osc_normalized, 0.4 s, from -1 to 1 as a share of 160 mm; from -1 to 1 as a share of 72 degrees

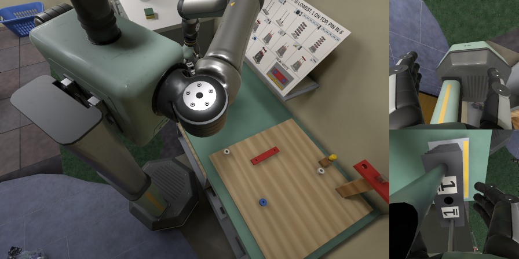R 489 83 1020, 0 0 -100, -86 51 0, 79, tips 0 -51 145, 23 45 147, 0 45 147, -23 45 147. L -22 362 470, -17 -12 -98, 96 -25 -13, 126, tips 0 76 145, 23 -74 147, 0 -74 147, -23 -74 147. Base. Camera -147 -371 1701, 43 28 -86, 57 -82 2

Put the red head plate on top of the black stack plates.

[-0.001, 0.000, 0.428, 0.000, 0.000, 0.000, -0.19, 0.000, 0.020, 0.000, 0.000, 0.000, 0.000, 0.000, 0.000, 0.000, 0.000, 0.000, 0.000, 0.000, 0.000, 0.000, 0.000, 0.000, 0.000, -1.00, 0.000, 0.000, 0.000, 0.000, 0.000, 0.000, 0.000, 0.000, 0.000, 0.000, 0.000, 0.000, 0.000, 0.000, 0.000]
